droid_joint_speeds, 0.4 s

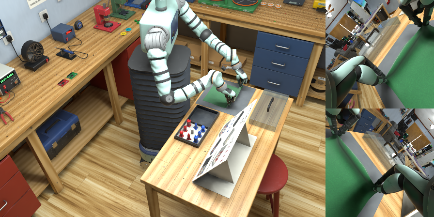R joints 13 29 -26 110 34 -92 70, 445 -214 44, 1 0 -100, 99 -12 1, 0, tips 12 33 105, 14 44 106, 5 37 55. L joints 41 8 -46 77 38 -74 49, 501 -44 43, 1 -1 -100, -88 48 -1, 0, tips 13 -32 106, 15 -42 105, 5 -37 58. Torso joints 351. Base. Camera 451 -1616 1320, -21 69 -69, 97 23 -6

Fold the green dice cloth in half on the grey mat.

[-0.01, 0.00, 0.01, 0.06, 0.02, -0.07, 0.02, 1.00, -0.001, -0.004, 0.002, 0.000, 0.000, 0.000, 0.000, 0.003, -0.006, 0.01, 0.05, -0.04, 0.08, 0.04, -0.05, 0.07, 1.00, 0.000, 0.003, 0.000, 0.000, -0.002, 0.002, 0.000, 0.000, -0.008, -0.002, 0.000, 0.000, 0.000]
